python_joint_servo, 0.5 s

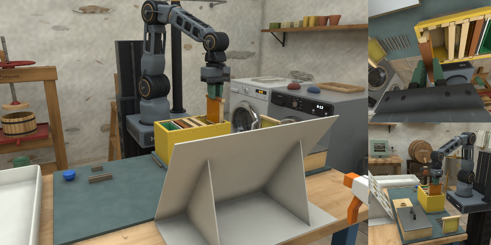R joints -21 0 116 0 64 21, 391 127 243, 0 0 -100, 0 -100 0, 17. Torso joints 492. Base. Camera 1263 -392 441, -87 39 -29, 41 91 -1
arm.servo_j([-0.366, 0.003, 2.030, 0.002, 1.110, 0.367])
arm.gripper.move(0.017)
torso.move(0.492)
base.move(0.000, 0.000, 0.000)

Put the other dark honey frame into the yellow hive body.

arm.servo_j([-0.365, 0.102, 2.137, 0.003, 0.904, 0.365])
arm.gripper.move(0.000)
